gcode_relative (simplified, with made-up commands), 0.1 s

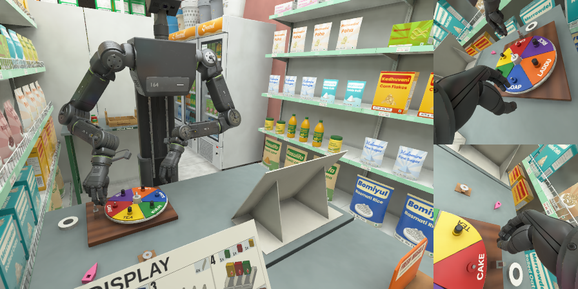R 358 -325 110, 1 0 -100, 87 -50 1, 7, tips 13 29 105, 20 48 106, 6 49 106, -8 35 48, -18 34 44. L 289 -75 100, 0 -1 -100, -61 80 0, 32, tips 12 -17 104, 20 -62 105, 6 -61 105, -8 -34 55, -18 -32 50. Base. Camera 1103 -332 540, -81 49 -32, 51 86 3

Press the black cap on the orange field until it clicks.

T1 G91 G1 X-8.2 Y7.0 Z-0.9 A0.0 B0.0 C0.0 S0.0
T2 G91 G1 X7.8 Y22.4 Z-2.0 A0.2 B0.0 C5.3 S31.7
